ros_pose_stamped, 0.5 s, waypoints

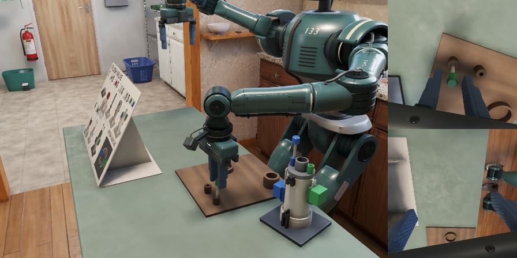R 473 -219 333, 0 1 -100, -97 -24 0, 110. L 565 294 79, -1 -1 -100, 9 -100 1, 30. Base. Camera 887 956 546, -34 -85 -40, -93 38 -3
right_pose: {position: {x: 0.4733, y: -0.2194, z: 0.3327}, orientation: {x: -0.788, y: 0.616, z: 0.002, w: 0.003}}
right_gripper: {position: 0.1100}
left_pose: {position: {x: 0.5654, y: 0.2939, z: 0.0790}, orientation: {x: 0.999, y: 0.045, z: -0.003, w: 0.004}}
left_gripper: {position: 0.0298}
base: {forward: 0.0000, left: 0.0000, turn_left: 0.000}

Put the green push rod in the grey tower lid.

left_pose: {position: {x: 0.5659, y: 0.2937, z: 0.0774}, orientation: {x: 0.999, y: 0.045, z: -0.003, w: 0.004}}
left_gripper: {position: 0.0000}
base: {forward: 0.0000, left: 0.0001, turn_left: 0.000}
